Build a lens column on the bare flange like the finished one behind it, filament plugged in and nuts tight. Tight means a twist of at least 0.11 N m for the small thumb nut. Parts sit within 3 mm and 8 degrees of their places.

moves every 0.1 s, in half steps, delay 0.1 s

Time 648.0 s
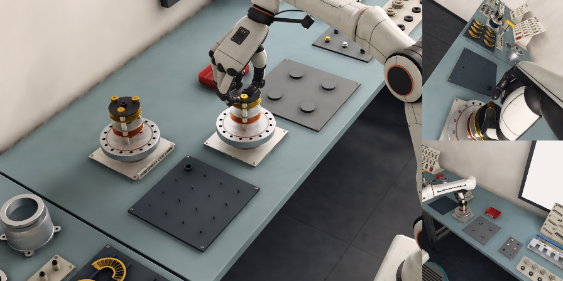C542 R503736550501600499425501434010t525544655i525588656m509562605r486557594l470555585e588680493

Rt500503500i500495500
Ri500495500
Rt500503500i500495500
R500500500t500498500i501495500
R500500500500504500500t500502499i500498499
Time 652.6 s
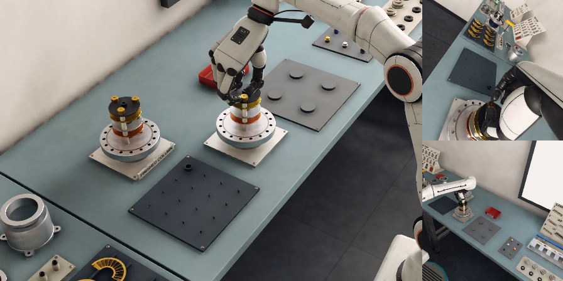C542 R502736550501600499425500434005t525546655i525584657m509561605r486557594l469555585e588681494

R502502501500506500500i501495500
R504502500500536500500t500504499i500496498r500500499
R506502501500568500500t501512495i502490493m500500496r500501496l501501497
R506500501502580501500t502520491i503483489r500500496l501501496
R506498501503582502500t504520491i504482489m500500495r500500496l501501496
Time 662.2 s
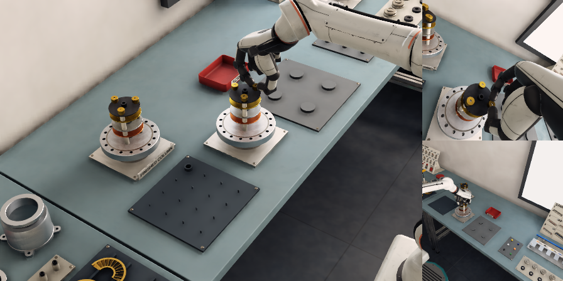C542 R514736565499600498450501587001t521550654i529581656m509562594r486558584l470558576e609672464

R501502498501568498500
R501502498501576498500t507520490m500501497r499501497l500501498
R501500498499584497500
R501500498499584497500m500502498r500502499
R501500498499558497500
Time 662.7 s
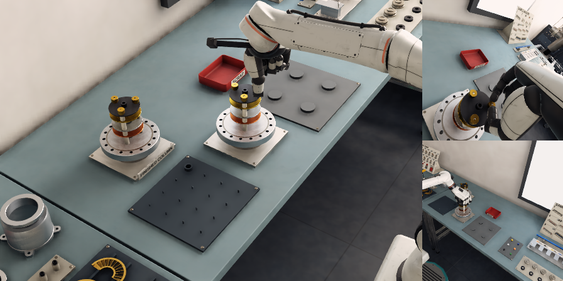C542 R517736564497600500517501599001t521549654i527581657m509563590r486559580l469559573e602673469

R500500500499524497500
R500500500
hold
Rt508517491i502483490r500501499
Rt503507497i500493497
R502498501t500499500i500501500r500499500
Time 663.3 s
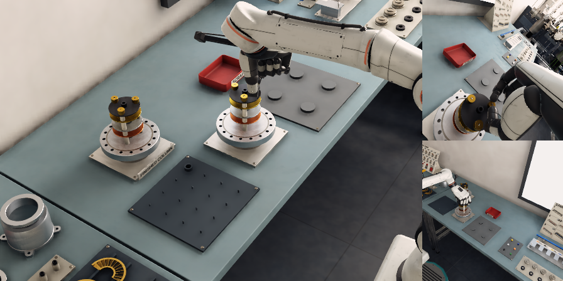C542 R517736563498600500534501594002t521549654i527581657m509564589r486560580l469559573e595674473

R502500501500502500500r500499500
R502502501500500500500t500498500i500502500
R502502501500468500500t500498500i500502500
R502502501500430500500t501496500i500505500m500500501r500500501l500500501
R503498499500416500500t502492502i498509500m500499507r500499502l500500504
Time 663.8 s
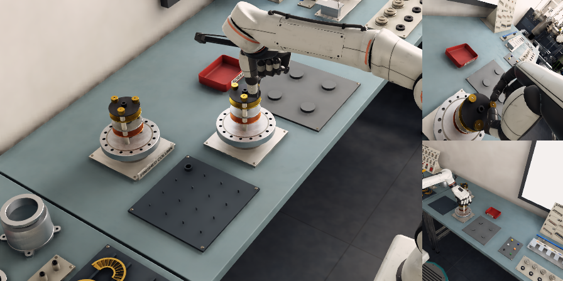C542 R517737564499600499525501597006t520546654i527583657m509564589r486560580l469559573e597673472

R501496498501422503500t503493501i498507500m500499508r500498509l500499505
R500496500501428503500t502498500m500500508r500498506l501497507
R502498501502432504500t501502499m500499508r500499504l501498504
R502498501502438505500i499500500m500499507r500500503l500500502
R502496501500444504500t501501500m500499505l500500502
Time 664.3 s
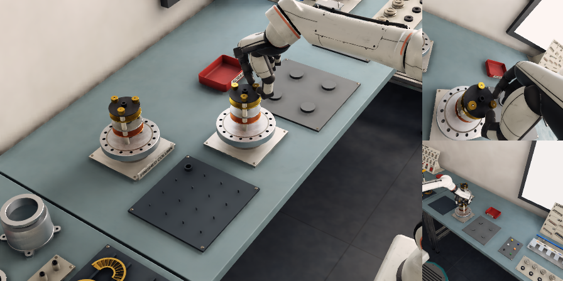C542 R514737565501600498455502589015t523540655i525591657m509563600r486557588l469557580e608672465

R502496501501444503500r500500503l500500502
R500496500501444503500r500500503l501500502
R499498502498446503500r500500503l501500502
R499498502498446503500m500500501l501499501
R499498502499444502500i500499500l500499501
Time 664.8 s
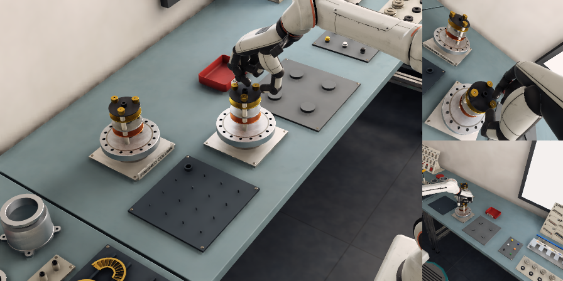C542 R513737564501600499416501555014t524541655i524592657m509562605r486557592l470557583e608672466

R499498502499460502500t500505500i501495500l500499501
R502496501499482502500
R501498498i501494500
Rt500502500i501494500
R501502498t500502500i501494500
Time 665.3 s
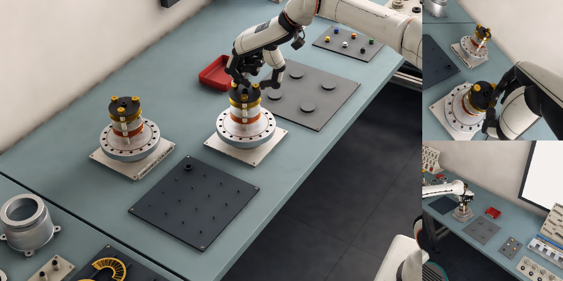C542 R512736565500600499404500528007t524546655i525587657m509562605r486557593l470556585e605673471

Rt500498500i501494500
Rt500499500i500499500
Rt501508496i501492495m500500498r499500498l501500498
R503500499500514500500t502516493i503485491m500499495r499500496l501500496
R504500498500536500500t503520490i504481488r500500496
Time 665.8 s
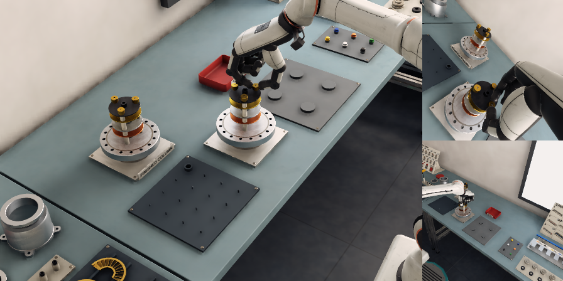C542 R512736565500600499404501529002t524548654i526581656m509562604r486557592l470556583e605673471

R504500498500552500500t502517493i503483491m500500495r500500496l501501496
R504500498500556500500t504518491i504482489m500500495r500501496l501501496
R502500497500556500500m500500496r500501496
R502500497503556499500t506518491m500500496r500501496l500501497
R503500495503558499500i504482490m500500496r500501496l500501497
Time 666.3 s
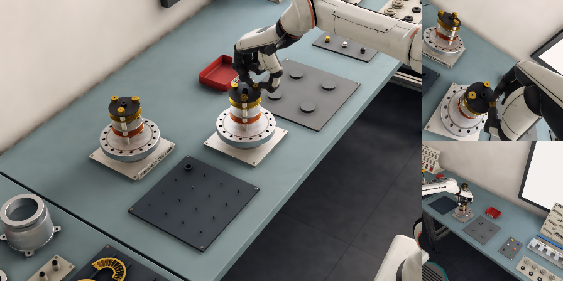C542 R513736565499600497429501570001t521549653i526581656m509561596r486558585l470557577e608672465

R503500495501560498500m500500496r500501496l500501497
R502500497501560498500m500501496l500501497
R502500497501566498500r499502498
R500502496501574498500m500502498l500501499
R500502496501580498500
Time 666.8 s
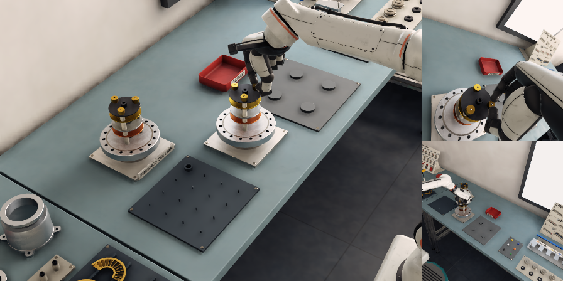C542 R516736565498600498473501596001t520549653i526580656m509562590r486559581l469559573e608672465

R498500495499586497500t508519491r500502499
R498500496500570496500
R497500498500536496500
R496502500499510497500
Rt511519490i503484491
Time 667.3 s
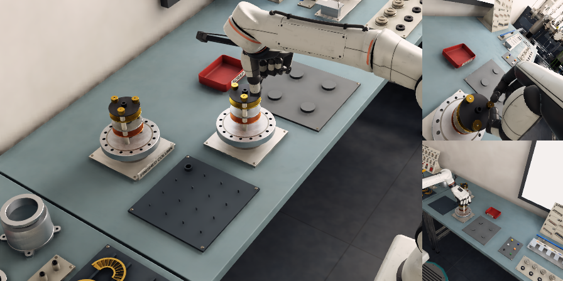C542 R518736564498600501534500594001t518549654i526579655m509563589r486561580l469559573e596674472

hold
Rt507511495i502491495
R496500500t500501500i500499500
Rt500499500i500501500
R496502500t500498500i500502500
R497502501500484500500t501497500i500502500
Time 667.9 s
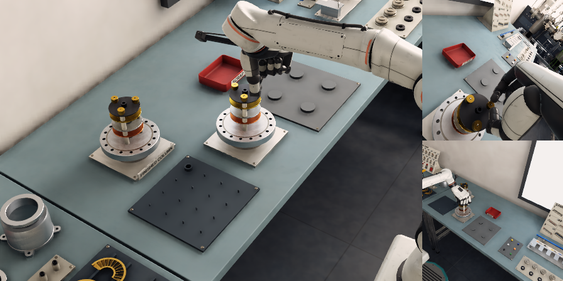C542 R517736564498600500534501594001t517549654i526580656m509563589r486561580l469559573e595674473

R497502501500446500500t501497500i500502500
R500498500500418500500t503492501i499509500m500499505r500499502l500499502
R502496501501416503500t505492501i498510500m500499508r500497508l500499505
R502496501501424503500t505497501i499507501m500500508r500498506l501498505
R500496500501430503500t503501500m499500509r500496506l502496505
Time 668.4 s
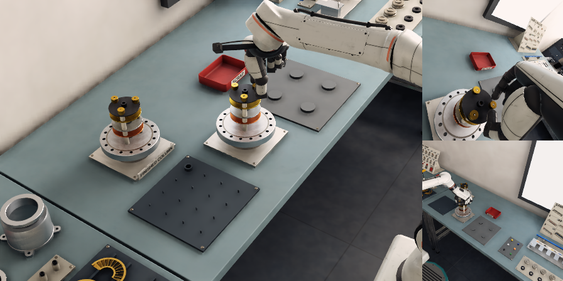C542 R516737565500600499492501600012t520542655i525588656m509563592r486560581l469559574e605672467

R500496500502438505500i500500501m499499508r500497505l501498505
R502496501502444505500i500499500l501498504
R502496501501446503500r500500503l500500503
R499498502501444503500r500501502l500500502
R499498502498444503500r500501502l500501502
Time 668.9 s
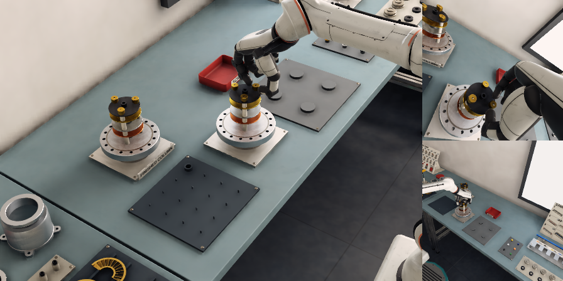C542 R513737565501600499433502574014t524541655i525592657m508561605r486556591l470555583e609672464

R501498503498446503500
R501496503500444504500m500501501
R500496500501450503500t500504500i500496500r500500501
R500494500499472502500t500505500i500495500
Ri500495500
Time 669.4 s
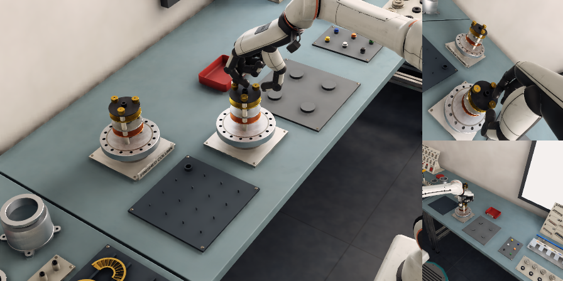C542 R512737564500600499406501535014t524541655i525592657m508562605r486557593l470556584e605672470

R501502498t501503500i501494500
Ri501494500
Rt500499500i501494499
R501502498t500497499i501494499
Rt500497500i501494500
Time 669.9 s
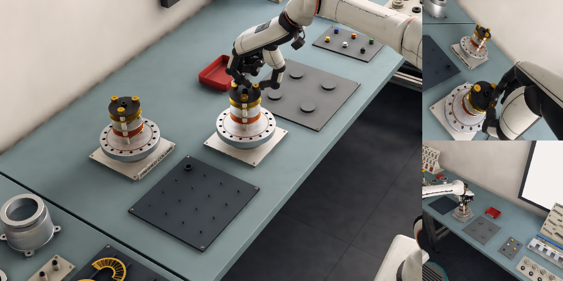C542 R512736564500600499404500528005t524546655i525584657m509562605r486557594l470556584e605673471

R501500498500506500500t500501499i500499499
R501500498500528500500t501511497i501492495m500500497r500501497l501500498
R504502498500548500500t502518493i503485491m500500495r500500496l501501496
R504498498501554498500t503521491i504482489r500500496
R504500498501554498500m500500495r500500496l501501496
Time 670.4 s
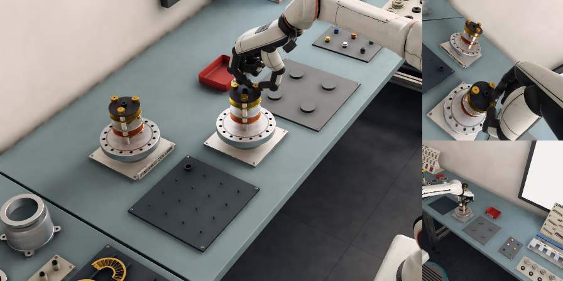C542 R512737565500600498409501542003t524547654i526581656m509562603r486557592l470556583e607672468

R502500497503556499500t504520491i504481489m500500496r500500496l501501497
R504500498503556499500t506520491m500500496r500500496l500501497
R504500498501558498500m500500496r500501496l500500497
R505500496501560498500m500500496r499501496l500501497
R503500495503562499500m500500496r499501496l500501497
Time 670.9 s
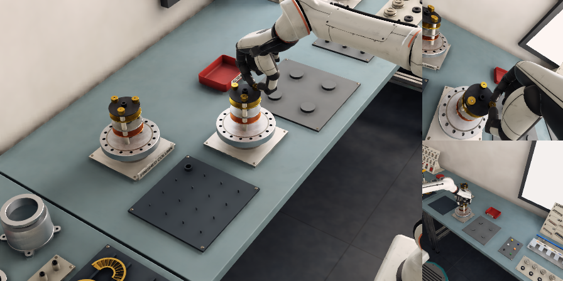C542 R514736565499600498447501585001t520549654i526581656m509562595r486557585l470557577e609672464

R501500494501570498500m500501496l500501497
R500500496501580498500t509519490r500502498l500501498
R498500495501584498500
R496500495500580496500i504483490m500501499r500502499
R493500496500552496500
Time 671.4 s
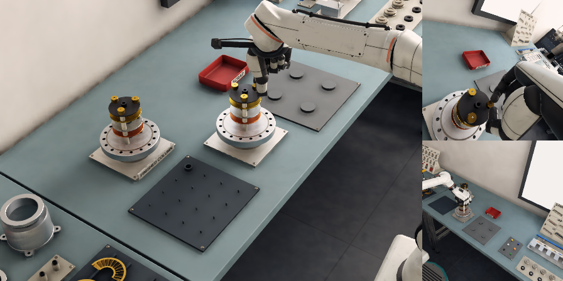C542 R518736564497600500512501599000t519550654i526579655m509563590r486559581l469559573e602673469

R492500498499518497500t509519490i504483490r499502499l500500499
hold
hold
R494500499t505510495i502491495
R494498499t501500500i500499500r500499500l500500501
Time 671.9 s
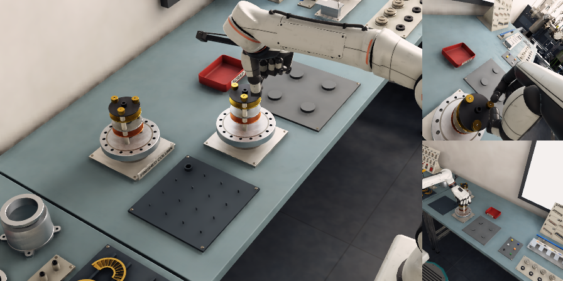C542 R518736564498600500534501594000t517550654i526579655m509564589r485561580l468559572e595674472

R494500499t500499500i500501500
R494498499t501498500i500502500
R497486498500494500500t501497500i500502500l501500500
R496472500500484500500t501497500i500502500
R492466502500474500500t503493500i499509500m500499506r500499502l501498503
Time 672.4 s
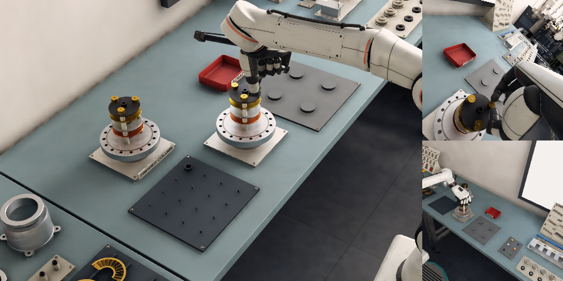C542 R517735563498600500533501595004t517548654i526582656m509564589r485560580l468559573e595674473

R484470505502468501500t505495500m500499508r500497509l501499505
R472480505502464501500t505497500i499506501m500500508l501499506
R466492504502464501500m500500508r500499504l501499503
R463498504501464503500t502500500m500499507r500500503l501497505
R464500503501464503500m500499505r500500503
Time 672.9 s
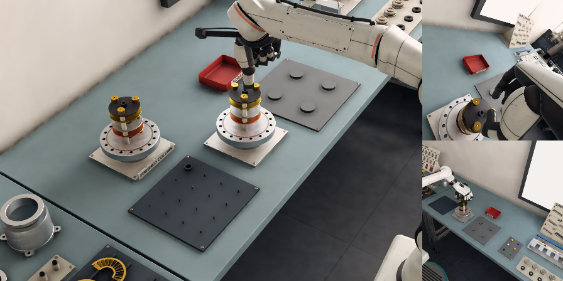C542 R510729565499600499504501600014t523542654i525591656m509563600r486557588l469557579e597673472

R469508501501464503500r500500503l501499504
R477520501501466503500m500500502r500500503
R488530500501474503500l501500502
R498532499501484503500t500503500i500497500l500500501
R501518498t500505500i500495500r500500501
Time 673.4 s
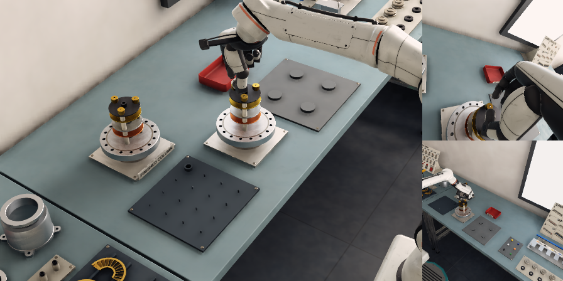C542 R502734566500600499473501596013t524542654i525591657m509562605r486557593l470555584e598673472

Ri500495500
R503502499i500495500
R503502499t501502500i501495500
R503502502t500502500i500495500
Rt500503500i501495500
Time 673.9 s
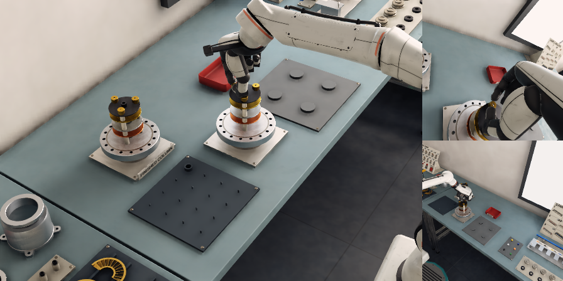C542 R502736566499600499470500595005t524547654i525585657m509562605r486557594l469555584e599673471

Rt500504500i500500499
R503502499500504500500t501503498i501496497m500500499r500500499
R503504499500532500500t501511495i502488494m500500496r500500496l501501497
R503504499500564500500t502518491i503481490m500499495l501501496
R502502497500580500500t503520491i504481490m500500495r500500496l501501496
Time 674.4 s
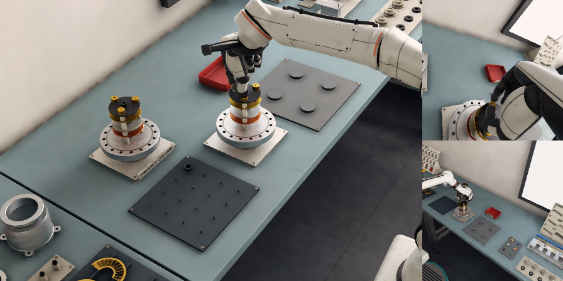C542 R502736566498600499479501598001t525549654i526581656m509562604r486557592l470555584e597673472

R504502498499580497500t504521490i504480489m500500495r500500496l501501496
R504502498499580497500m500500496r500501496
R503502499499580497500m500500496r500501496l501501497
R501502498498578499500m500500496r500501496l500501497
R501500498498570499500m500500496r500501496l500501497
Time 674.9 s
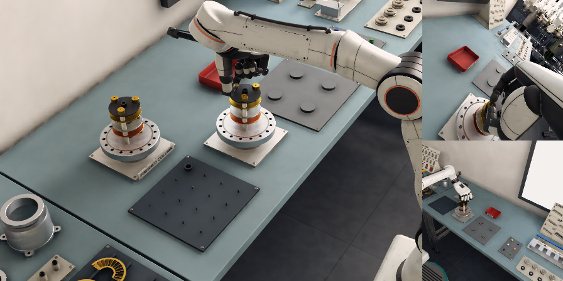C542 R504736564498600501552500585001t522549654i527581657m509562596r486558586l470557577e579680481

R501502498498550499500t506521489m500500496r500501496l500501497
R503502499498522499500
R503502499m500502498r499502498l500501498
hold
Rt507520490i502481489m500502499
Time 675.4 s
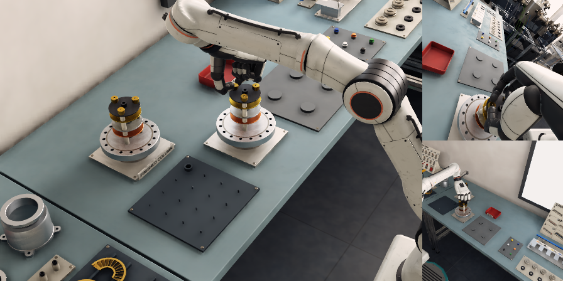C542 R505736563498600502579500561001t522549654i528581657m509562591r486559581l469559573e568687487

Rt503510496i500491496m500499500
R501500498t499500500i500499500r501499500l500500501
R504500498498502499500t500499500i500501500m500499501
R504502498t500498500i500502500
R504502500500482500500t500498500i500503500
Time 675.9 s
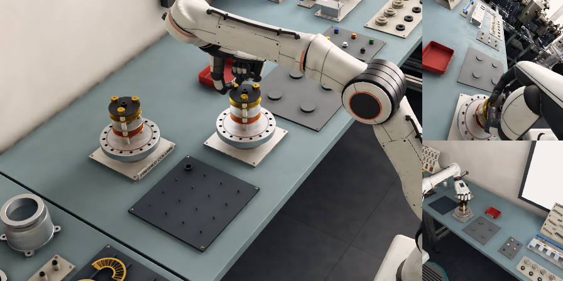C542 R505736563499600501579500561002t521548655i527581657m509563590r486560580l469559573e567687487

R503502502500454500500t500497500i500504500
R503498502500436500500t502492500i499509500m500499506r499499503l501497504
R502498501501426503500t503492500i498507500m500500508r499498509l500499505
R502496501501420503500t502496500m500500509l501498507
R502494501502416504500t501502500m500500508r500499504l501500504
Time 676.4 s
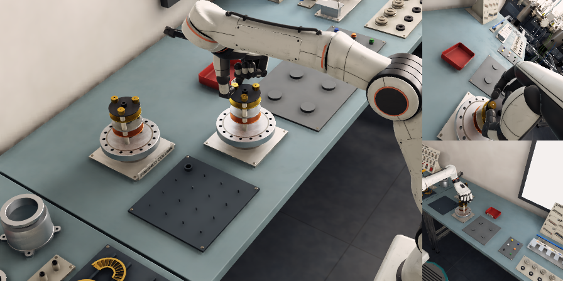C542 R505737564500600499552500585013t523541654i527589657m509562594r486558583l469557575e580679480

R499496502502410505500i499500499r500500503
R500496500502410505500t500504500i499498499m499500504r500500505l501499504
R500492500502436505500t500505500i500495500
R504494500502470504500m500500501
Rt497503500i501495500
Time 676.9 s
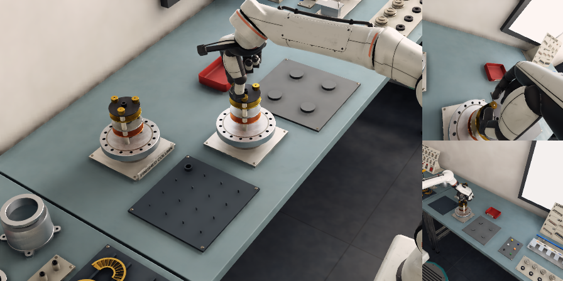C542 R502736566501600498473502596011t527543654i525590657m509562605r486557593l470556584e597673472

R504502500t498502500i501494500
Rt498502500
Rt498503500i500495500
Rt498504500i500500499
R503504499502500501500t499500500i500498499
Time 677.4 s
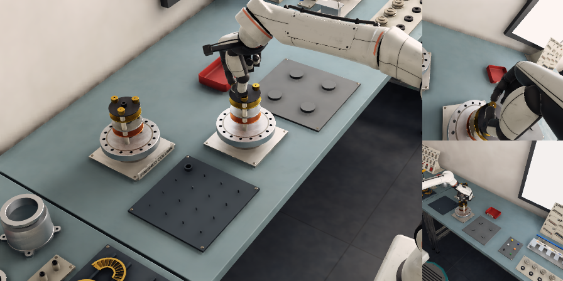C542 R502736566500600498470501595004t526547654i526583657m509562605r486557594l470556584e598673472

R504504500502524501500t500508496i502490495m500500498r500500497l500500498
R505504498502556501500t501515492i503483491m500499495r500500496l501500496
R504502498500574500500t502520490i504480488r500500496
R504502498501582498500t503519491i504480489m500500495r500500496l501501496
R505500498501582498500m500500495r500500496l501501496
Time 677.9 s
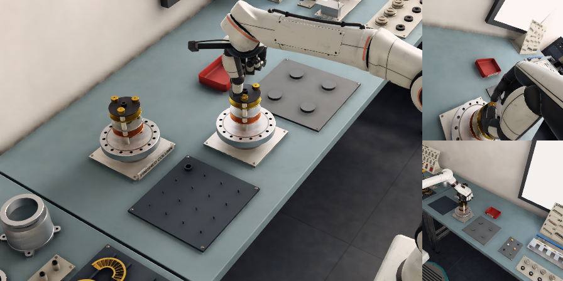C542 R503736565498600499504501600001t523549653i526581656m509561601r486557590l470556581e593674474

R504500498499580497500i504481489m500500496r500501496
R501500498499578497500t506520490m500500496r500501496l500501497
R501500498499572497500m500500496r500501496l500501497
R501500498498558499500t507520490m500500496r500501496l500501497
R501502498497532498500m500501497l500501497
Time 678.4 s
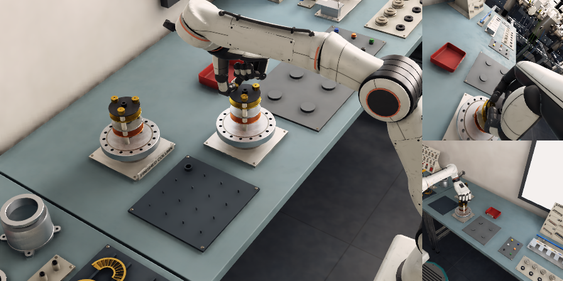C542 R505736563498600502570500571001t521549654i526580656m509561594r486558584l470558575e572684484

Ri504482490m500502498r499502498
hold
Rt509520489m500502498r499502499l500501499
R502502501500500500500t506513494i502489494m500501499r500501499
R500500500t501502499i500498499m500499501r500499500l500500501
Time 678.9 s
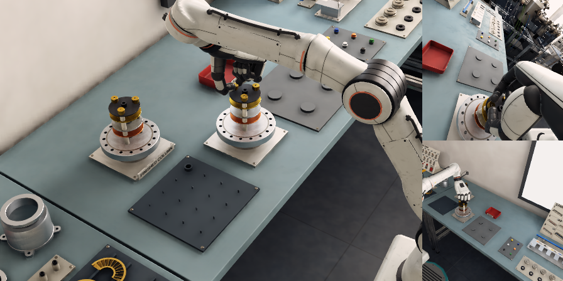C542 R505736563499600501579500561002t520549654i526580656m509564590r486560580l469559572e567687487

Rt500499500i500501500
Rt500498500i500502500l501499500
R503502499500490500500t501497500i500502500
R503502499500462500500t501497500i500502500
R503498499500440500500t502493500i499509500m500499504r500499503l500499502
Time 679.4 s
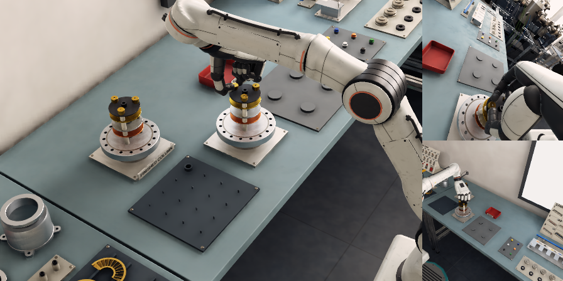C542 R505736563499600501578500562004t519547654i526582656m509563591r486559580l469559573e568686487

R502496501501430503500t503493500i499510500m500500508r500499505l500499505
R501496503501422503500t503498500i499506500m500500509r500499505l501499504
R502496501501418503500m499500509r500499508l501498507
R500496500502412504500
R498496499502410505500r500500506l501499506
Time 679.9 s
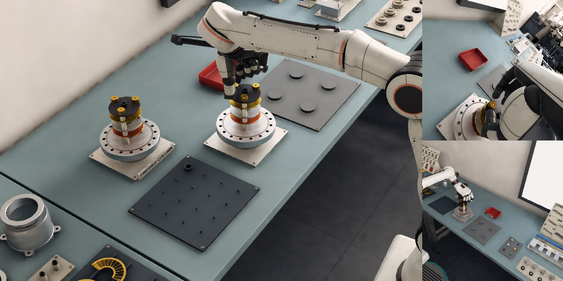C542 R504737565501600499520501598015t523541654i525592656m509562601r486557587l469556578e587676477

R500494500502426505500t501506500i500496500m500500502
R504494500502460504500t499505500r500500502
R506498501i501495500
Rt497502500i501495500
Ri500495500
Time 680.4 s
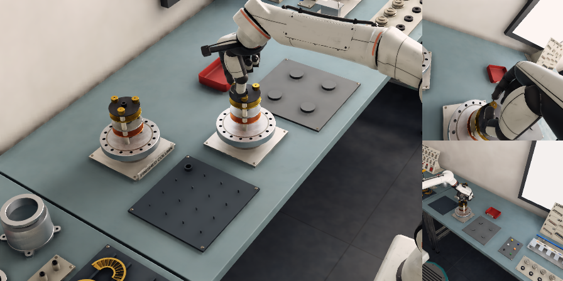C542 R501736565500600498470502595008t527546654i525588656m509561605r486557594l470555584e598673472

Rt497503500i500495500
R503500502t497503500i500495500
R503502502t498504500i501495500
R504502500501514503500t499504500i500500499
R507502499502546501500t500506497i501494496m500501499r500500499l500500499
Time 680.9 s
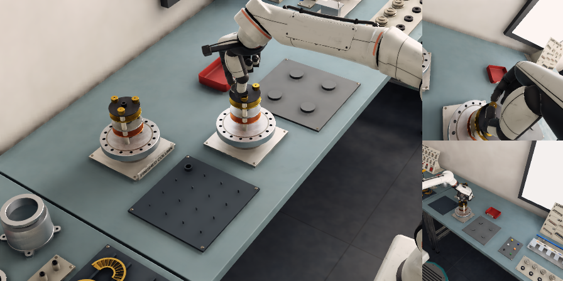C542 R501736566500600499470501595002t525548655i526582657m509561605r486557594l470555584e598673472

R505502498502570501500t501513493i502486492m500500496r500500496l500501497
R503500499501580498500t502519490i504479489m500500495l501501496
R505498498499582497500m500500495r500500496l501501496
R504500498499582497500t504520490m500500496r500500496l501501497
R505500496499580497500m500500496r500501496l501501497
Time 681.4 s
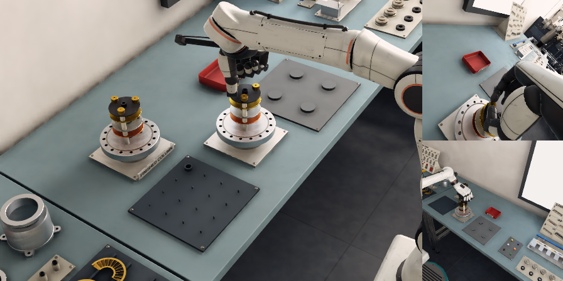C542 R504736565498600500530501595001t522549654i526581656m509562600r486557589l470556580e586677477

R505500496499576497500m500500496r500501496l500501497
R504500498498566499500m500500496r500501496l500501497
R501502498497538498500t507521489m500500496r500501496l500501497
Rt508521489m500500496r499501496l500501497
R503502499498502499500
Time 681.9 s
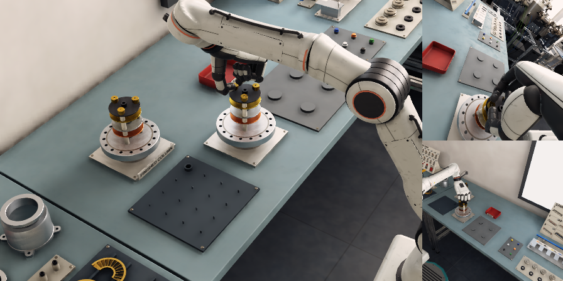C542 R505736563498600501578501562001t520549654i527581656m509562593r486558583l470558575e568686487

Rt509521489m500502498r499502498l500501498
hold
R501502498500504500500
R502502501500516500500
R502502501500526500500
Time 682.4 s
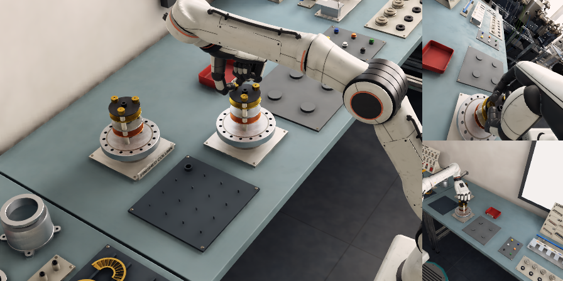C542 R505736563498600501579501561001t521549655i526580656m509564590r485560580l469560572e568687487

R500502500499530497500
R500502500498528499500t510522488i503482490m500500499r500501499
R500504500500518500500
hold
R501504503
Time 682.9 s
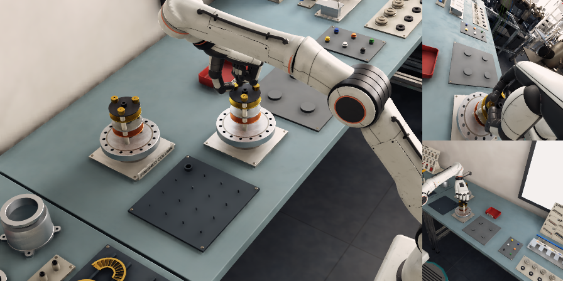C542 R505736561499600502591500542001t520549655i528580656m509564589r486560579l469560572e561692491

hold
Rt508516492i501487493
R500502504t503505498i500496498
Rt500499500i500501500
Rt500498500
R502496501t501497500i500502500
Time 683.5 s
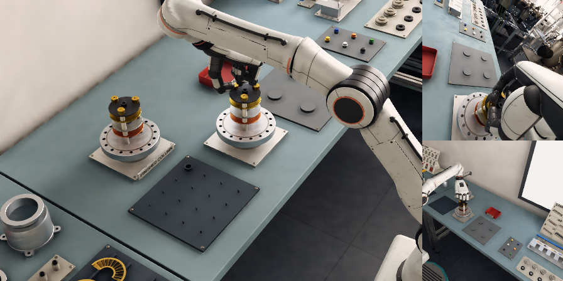C542 R505736562499600502591500542002t520549654i528581656m509564589r486561579l469560572e561693492

R503474499499496502500t501497500i500503500
R504448500499490502500t501497500i500503500
R510432499500478500500t501493500i498509500m500499506r500500504l501498504
R515432494500470500500t502489501i497513500m500499508r500498505l500498504
R527434488500466500500t500486505i496516503m500499508r500497510l501497508
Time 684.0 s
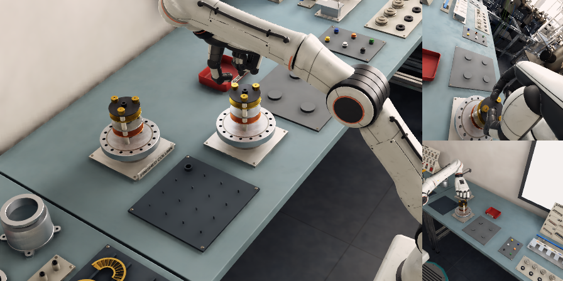C542 R505727562499600501587501549010t521543655i527587656m509563590r486560580l469559573e562692491

R540440482500466500500t497486513i496516513m500500508l500499505
R551450476502464501500t499486518i497516521m500499508r500500505l500500504
R557456473502464501500t502486515i499512515r500500503l500500502
R560460472502466501500t503485507i500514506m500500503r500500503l501500502
R560462472502468501500t501482503i500517501l501500502
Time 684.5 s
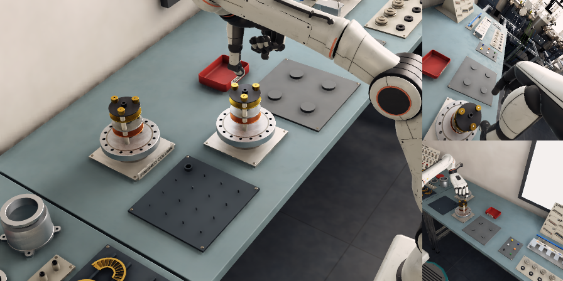C542 R516713558499600500566501575047t521519674i522614677m509562604r486558591l469557581e581679480

R553468475500472500500t500481500i499519500r500500502l501500502
R543474481500476500500t500482500i500517500
R525486489500486500500t499483499i500515499l500499501
Rt499489498i500510498
hold
